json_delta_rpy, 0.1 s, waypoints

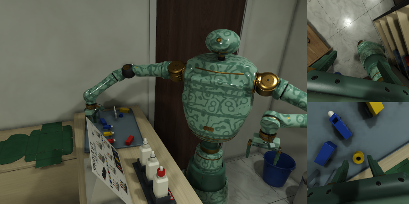R 251 -743 902, 0 0 -100, 97 26 0, 52. L 270 282 991, 0 0 -100, 0 -100 0, 110. Base. Camera 1287 182 1694, -82 -38 -42, -43 90 1

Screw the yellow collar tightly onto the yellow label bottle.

{"right": {"position": {"x": 0.3, "y": 0.1, "z": -1.8}, "rotation": {"roll": -0.2, "pitch": 0.0, "yaw": -0.1}}, "left": {"position": {"x": 0.2, "y": -0.1, "z": 0.5}}, "base": {"forward": 0.3, "left": 0.3, "turn_left": 0.0}}
